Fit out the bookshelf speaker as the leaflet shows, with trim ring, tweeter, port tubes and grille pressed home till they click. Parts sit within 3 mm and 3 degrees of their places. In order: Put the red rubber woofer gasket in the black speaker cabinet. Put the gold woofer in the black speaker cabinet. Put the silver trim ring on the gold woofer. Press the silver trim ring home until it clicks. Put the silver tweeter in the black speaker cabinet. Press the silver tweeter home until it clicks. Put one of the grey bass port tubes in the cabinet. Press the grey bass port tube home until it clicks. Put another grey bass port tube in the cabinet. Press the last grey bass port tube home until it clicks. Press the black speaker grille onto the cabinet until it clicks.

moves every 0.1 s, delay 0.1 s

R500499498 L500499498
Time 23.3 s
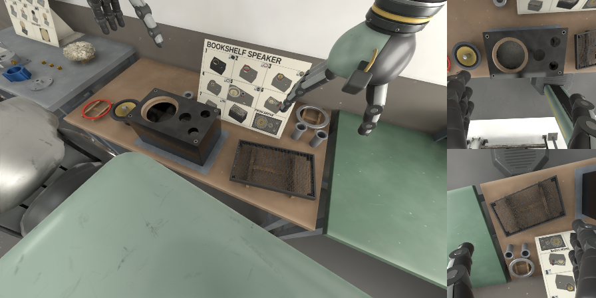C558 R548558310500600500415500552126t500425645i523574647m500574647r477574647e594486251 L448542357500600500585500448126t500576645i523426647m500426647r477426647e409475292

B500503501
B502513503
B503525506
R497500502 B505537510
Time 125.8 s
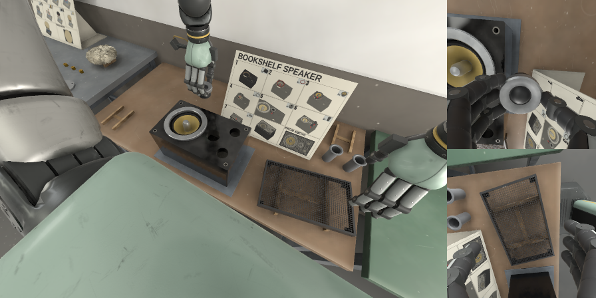C558 R579585284501600500449500414111t500435645i523564647m500564647r477563647e619496223 L483589368500600500547500588052t500534645i523471646m500464647r477473646e419497333

L507499464
L507498464
L508497464
L508499465
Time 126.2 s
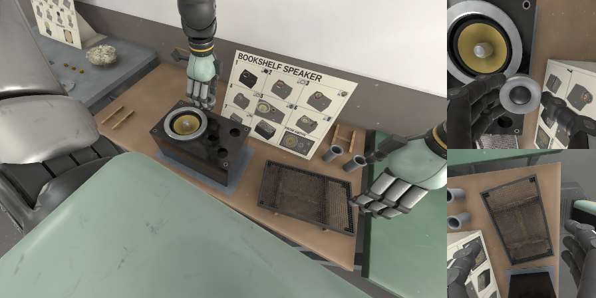C558 R579585284501600500449500414111t500435645i523564647m500564647r477563647e619496223 L485589354500600500547500588052t500534645i523471646m500464647r477473646e417496331

L507500465
L507500466
L507500469
L506501474e505499503
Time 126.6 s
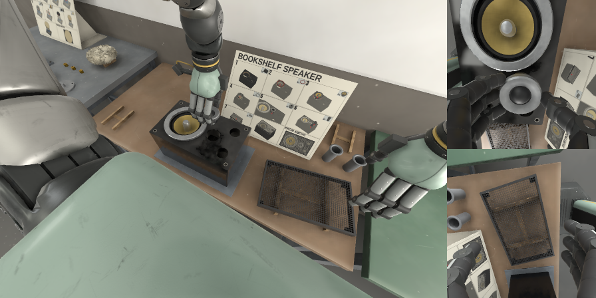C558 R579585284501600500449500414111t500435645i523564647m500564647r477563647e619496223 L489589338500600500547500588052t500534645i523471646m500464647r477473646e418494329

L504505482
L502510490
L500511494
L500509496
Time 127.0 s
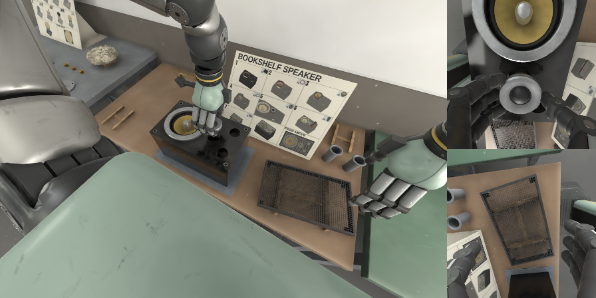C558 R579586284501600500449500414111t500435645i523564647m500564647r477563647e619496223 L490594333500600500547500588052t500534645i523471646m500464647r477473646e420495331

L499506497
L499504498
hold
L499500499
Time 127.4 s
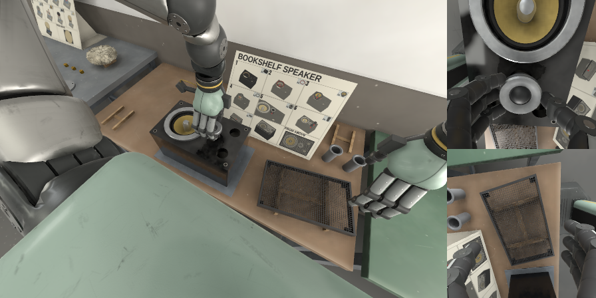C558 R579586284501600500449500414111t500435645i523564647m500564647r477563647e619496223 L490596332500600500547500588052t500534645i523471646m500464647r477473646e420496332

hold
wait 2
L500500499
L501501500
L501501500
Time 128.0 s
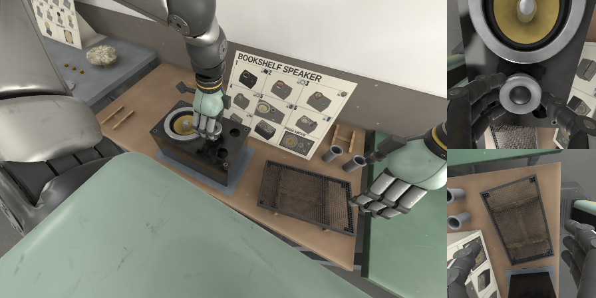C558 R579586284501600500449500414111t500435645i523564647m500564647r477563647e619496223 L490596333500600500547500588052t500534645i523471646m500464647r477473646e420496332

L501502499
L500502498
L499502498
L499502499
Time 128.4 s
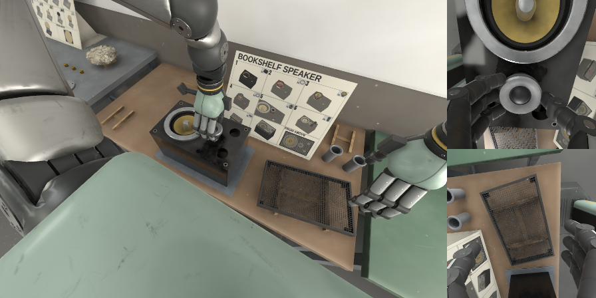C558 R579586284501600500449500414111t500435645i523564647m500564647r477563647e619496223 L491598333500600500547500588052t500534645i523471646m500464647r477473646e421496333

L500502499
L500502499
L500503499
L500504499
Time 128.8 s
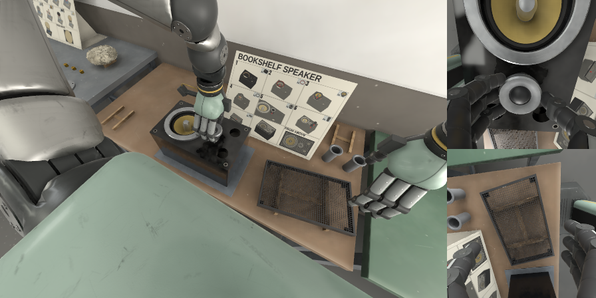C558 R579586284501600500449500414111t500435645i523564647m500564647r477563647e619496223 L491599333500600500547500588052t500533645i523471646m500464647r477473646e422497334

L500504499
L500503499
L500503499
L499503499
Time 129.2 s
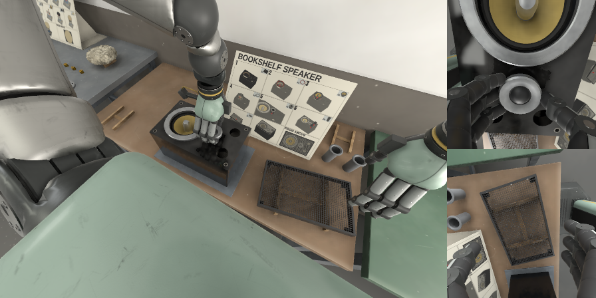C558 R579586284501600500449500414111t500435645i523564647m500564647r477563647e619496223 L491601333500600500547500588052t500533645i523471646m500464647r477473646e422498335

L499504500
L499503500
L500502500
L500502499
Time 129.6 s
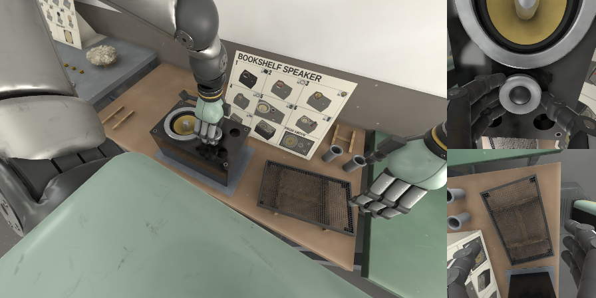C558 R579586284501600500449500414111t500435645i523564647m500564647r477563647e619496223 L490603333500600500547500588052t500533645i523471646m500464647r477473646e423498335

L500502499
L499502499
L499502499
L500499499t500485497m500512498r500505498
hold
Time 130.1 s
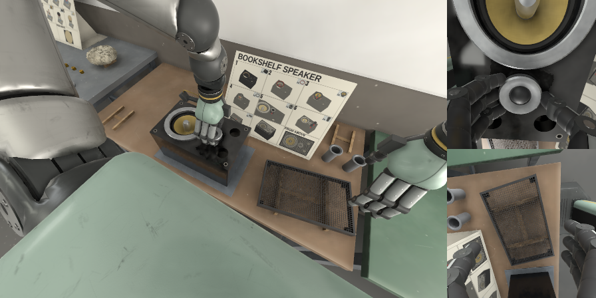C558 R579586284501600500449500414111t500435645i523564647m500564647r477563647e619496223 L490604333500600499547501588052t500533645i523471646m500464646r477473646e423499336

Li500506499m500515498
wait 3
Lt500490498i500504499m500510498r500503499
Lt500498500i500501500m500502500r500501500
Lt500501500i500499500m500499500r500499500
hold
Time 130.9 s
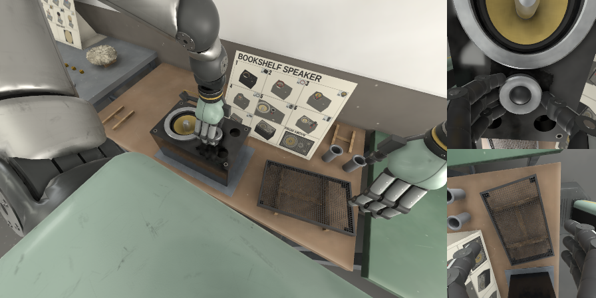C558 R579586284501600500449500414111t500435645i523564647m500564647r477563647e619496223 L490604333500600500547501588053t500534645i523471646m500464646r477473645e423498336

Lt500501500i500499500m500499500r500499500
Li500499500m500499500r500499500
Lt500503500i500496500m500496500r500496500
Lt500506500i500491500m500493500r500491501
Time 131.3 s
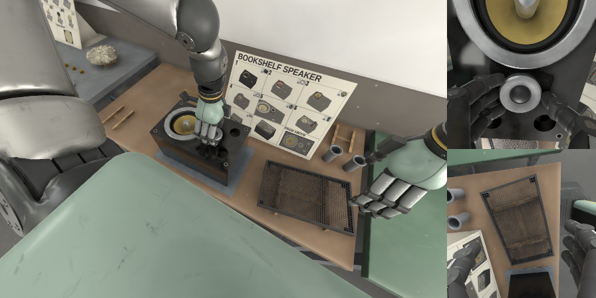C558 R579586284501600500449500414111t500435645i523564647m500564647r477563647e619496223 L491604333500600500547500588056t500536645i523469646m500462647r477471646e423498336

Lr500491501
Lt500503500i500494500m500497500
Li500498500
Lm500502500r500498500
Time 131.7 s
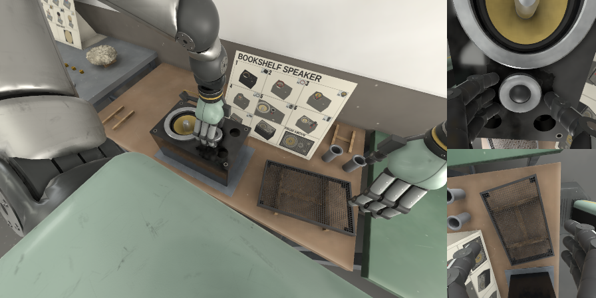C558 R579586284501600500449500414111t500435645i523564647m500564647r477563647e619496223 L491604333500600500547500588066t500541645i523461646m500457647r477462647e423498336

Lm500503500
Lm500503500
Lm500503500
hold
Lm500502500
L500498499
L500496498
L499494498
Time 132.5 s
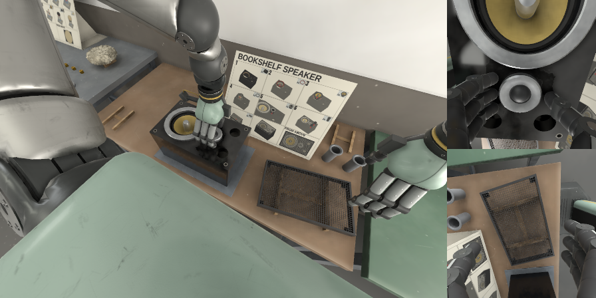C558 R579586284501600500449500414111t500435645i523564647m500564647r477563647e619496223 L491603333500600500547500588063t500540645i523461646m500460647r477461647e423498336

L499492498
L499492497
L499493497
L499494498
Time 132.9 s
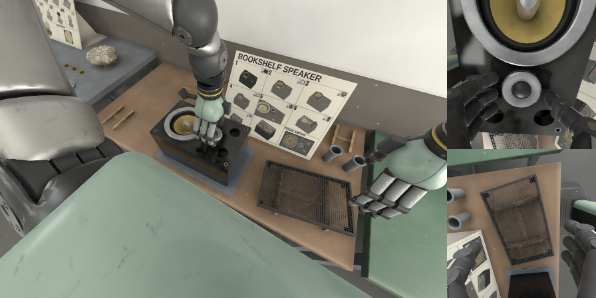C558 R579586284501600500449500414111t500435645i523564647m500564647r477563647e619496223 L490600332500600500547500588062t500540645i523461646m500461647r477461647e422497334

L499495499
L500497499
hold
hold
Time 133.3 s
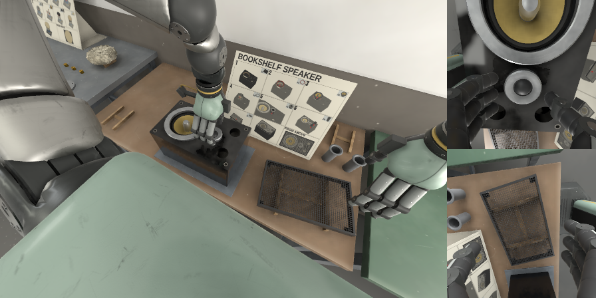C558 R579586284501600500449500414111t500435645i523564647m500564647r477563647e619496223 L490599332500600500547500588062t500540645i523461646m500461647r477461647e421496333

Lt500499500i500501500r500501500
Lt500496500i500504500m500504500r500504500
Lt500492500i500508500m500508500r500508500
Lt500489500i500510500m500511500r500510500
Lt500488500i500512500m500512500r500512500
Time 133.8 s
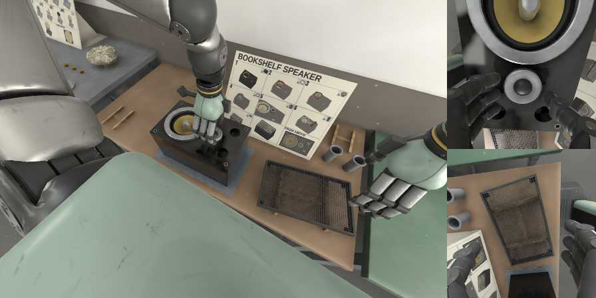C558 R579586284501600500449500414111t500435645i523564647m500564647r477563647e619496223 L490599332500600500547500588054t500537645i523466646m500465647r477466647e421496333

Lt500488500i500512500m500512500r500512500
Lt500496499i500501500m500502500r500502500
Lt500499500i500500501m500501500r500501500
Lt500498500i500501500m500502500r500502500
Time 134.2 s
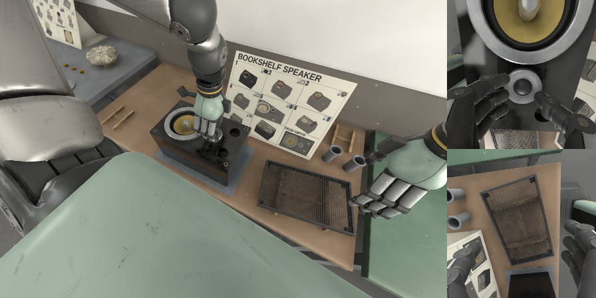C558 R579586284501600500449500414111t500435645i523564647m500564647r477563647e619496223 L490599332500600500547500588034t500526645i523475646m500475647r477476647e421496333

Lt500498500i500501500m500502500r500502500
Lt500492498i500504499m500505499r500504499
Lt500498500i500502500m500502500r500502500
Lt500498500i500501500
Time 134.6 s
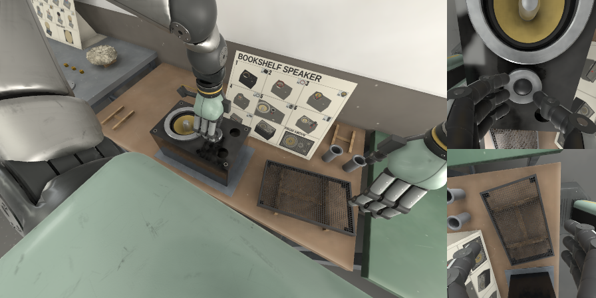C558 R579586284501600500449500414111t500435645i523564647m500564647r477563647e619496223 L490599332500600500547500588028t500523644i523476646m500477646r477478646e421496333

Lt500494498i500504499m500504499r500504499
Lt500500501i500502500m500501500r500501500
Li500501500r500499500
Lt500503501i500500501r500499501
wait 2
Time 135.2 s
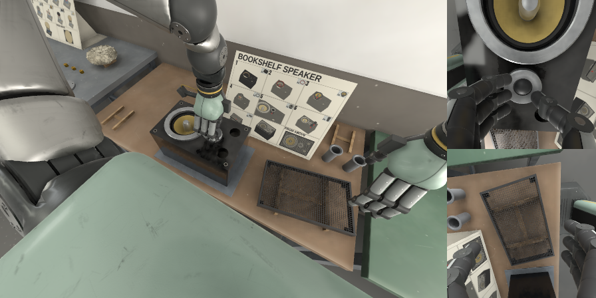C558 R579586284501600500449500414111t500435645i523564647m500564647r477563647e619496223 L490599332500600500547500588026t500523645i523478647m500479646r477479647e421496333

hold
L499501500
L499503500
hold
L500502500
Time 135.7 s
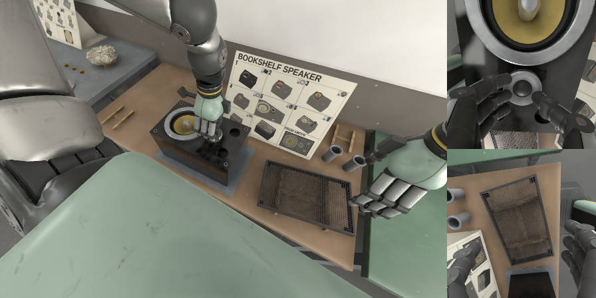C558 R579586284501600500449500414111t500435645i523564647m500564647r477563647e619496223 L490600332500600500547500588026t500523645i523479647m500479646r477479647e422497334

L500502500
L500502499
L500502499
L499502499
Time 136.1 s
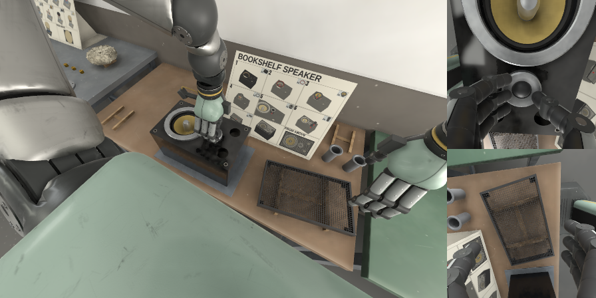C558 R579586284501600500449500414111t500435645i523564647m500564647r477563647e619496223 L490601332500600500547500588026t500523645i523479647m500479646r477479647e422497334

L499503500
L499504500i500501500
L499505500
hold
L499506499t500500501
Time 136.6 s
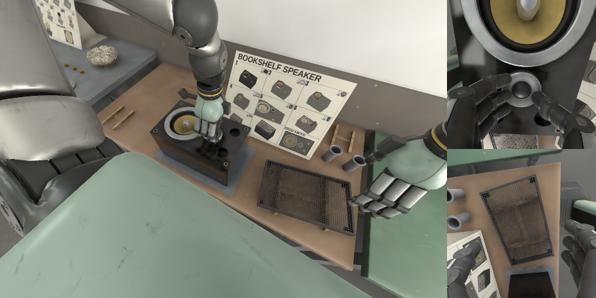C558 R579586284501600500449501414111t500435645i523564647m500564647r477563647e619496223 L490601333500600500548500588026t500523645i523478647m500479646r477479647e422497335

L499507498i500502500
L499508498
L499509498m500500501
L499510499i500502500
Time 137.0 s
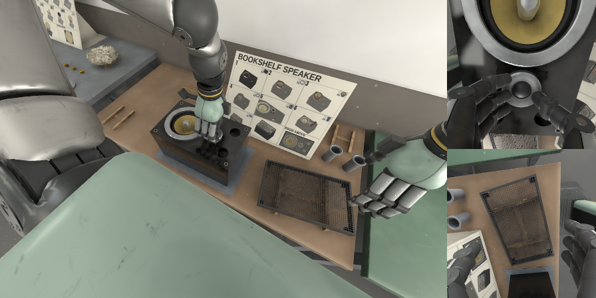C558 R579586285501600500449501414111t500435645i523564647m500564647r477563647e619497224 L490601333500600501547500588026t500523645i523478646m500479646r477479647e423497335

L499511499
L500500500500500500500
Lm500499501
L499501499m500499501
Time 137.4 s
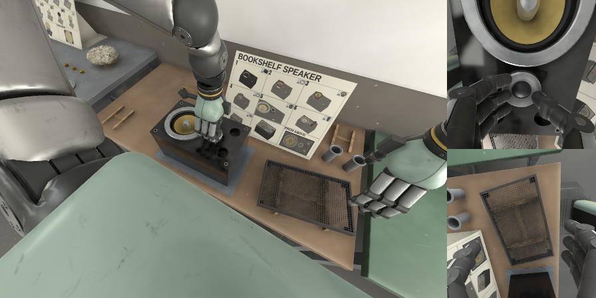C558 R580586284500600500449500414111t500435645i523564647m500564647r477563647e619496223 L491601333500600501548499588026t500523645i523479647m500479647r477479647e423497334

hold
Li500499500
Lt500499499
R500500500t500502500i500498500m500498500r500498500 L499499499499499500500t500500499i500498500m500497501r500498500
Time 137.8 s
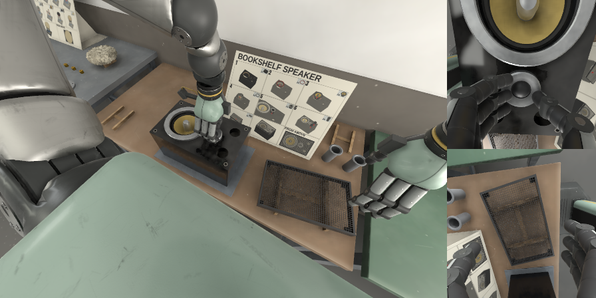C558 R579586284501600500449500414111t500435645i523564647m500564647r477563647e619496223 L490601332500600501548499588026t500524646i523479646m500480647r477479647e422497334

R501501502t500506500i500495500m500494500r500495500 L499496499t500504499i500495500m500493501r500495500
R503502506500499500500t500509500i500491500m500491500r500492500 L499491499t500509499i500491500m500488500r500492500
R507503512500497500500t500510500i500489500m500489500r500490500 L499482498t500511500i500489500m500489499r500489500
R510504517500496500500t500508500i500488500m500489500r500489500 L498476499t500512500i500488500m500489499r500488500
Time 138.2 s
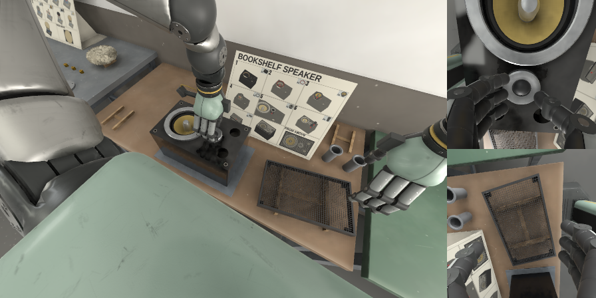C558 R581587287500600500451500413096t500442645i523556647m500556647r477556647e619497225 L490597332500600500547500588041t500529645i523472647m500470647r477472647e420495332

R512505523500495500500t500507500i500489500m500488500r500489500 L495472502t500512500i500488500m500489499r500488499
R514506528500494500500t500506500i500489500m500488500r500489500 L489473506t500513500i500488500m500489500r500488500
R516507530500494500500t500506500i500495500m500495500r500495500e494501521 L477481512t500513500i500488500m500488500r500488500
R516507530501494500500t500507500i500495500m500495500r500495500 L467488517t500513500i500488500m500488500r500488500
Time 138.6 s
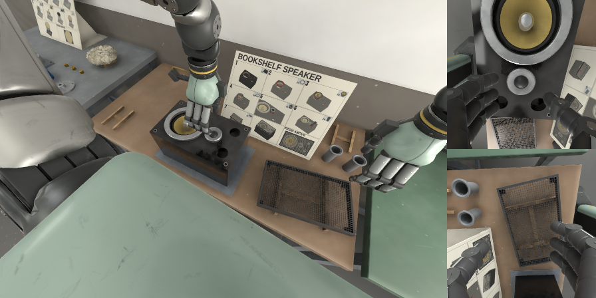C558 R587589299500600499459499409077t500448645i523544647m500543647r477544647e617498233 L485586335500600500547500588067t500542645i523458647m500458647r477458647e412494326

R516507530501494499500t500509500i500496500m500497500r500496500 L462493519t500513500i500488500m500488500r500488500e471506484
R517506529501494499500t500499500i500499500m500499500r500499500 L462495520t500513500i500487500m500488500r500488500e477496476
R518506528501494500500t500503500i500496500m500496500r500496500 L462495521500500501500t500514500i500487500m500488500r500488500e483490472
R518506528501494500500t500499499i500499500m500499500r500498500 L462494521t500513500i500488500m500488500r500488500e486489473
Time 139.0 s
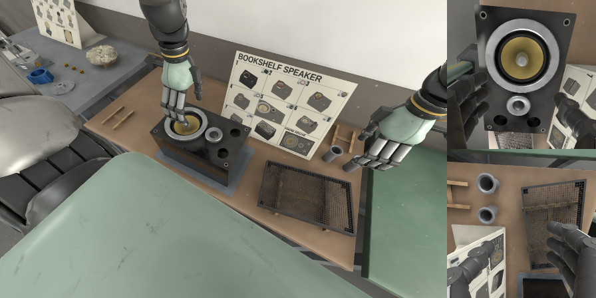C558 R594592311500600500466500406070t500453646i523541647m500541647r477542647e615499240 L471584343501600499547501588091t500555645i523446647m500446647r477446647e402496320

R515506528500494500500t500504499 L464494520t500512500i500488500m500488500r500488500e489493479
R513509528500494500500t500504500 L464496519t500511501i500489500m500489500r500489500e492493482
R511515524501493499500t500505500 L463498521t500511500i500492500m500492500r500489499e493496486
R509520518501494499500t500505500i500497500m500497500r500497500 L464497522i500493500m500493500e496497490
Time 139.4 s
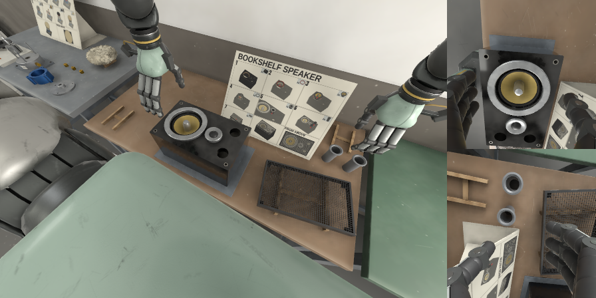C558 R601596324500600499475499403067t500455645i523540647m500540647r477540647e611502251 L454583352500600499547501588120t500568646i523431647m500431647r477431647e396493309

R506525513501494500500t500500499i500500499m500501500r500500499e500519517 L465496520500500501500t500506499e502492489
R503528508501494500500t500501500i500501500r500501500e505525514 L466495519i500498500r500499500e504490490
R502526505501495500500i500501500m500501500r500501500 L472495516e502495496
R502521503500497500500r500501500 L479497512e501498500
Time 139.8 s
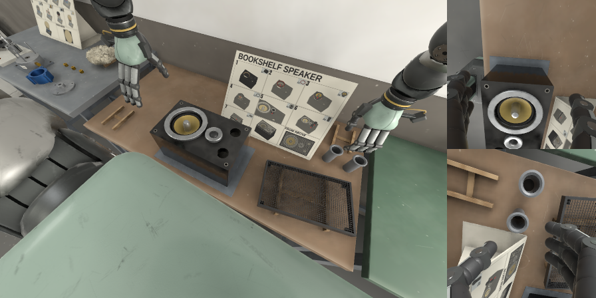C558 R603609330500600500485500401064t500458645i523540647m500540647r477540647e611511259 L438581363500600498547501588126t500576645i523426647m500426647r477426646e394491303

R501513503500498500500 L486498507
R500507501 L492498503
hold
R501500498
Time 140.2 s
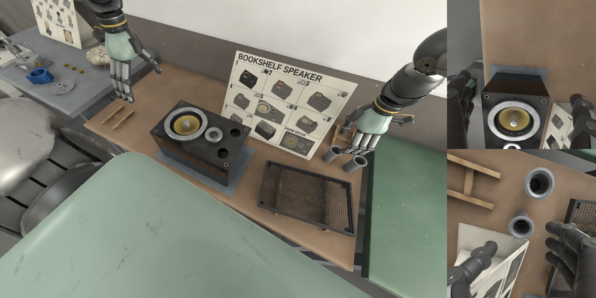C558 R603613331500600499487499401064t500458645i523540647m500540647r477540646e611514260 L433581365500600498547501588126t500576645i523426647m500426647r477426646e395490303

L501499498
hold
hold
R500500499 L500499499
R500501499
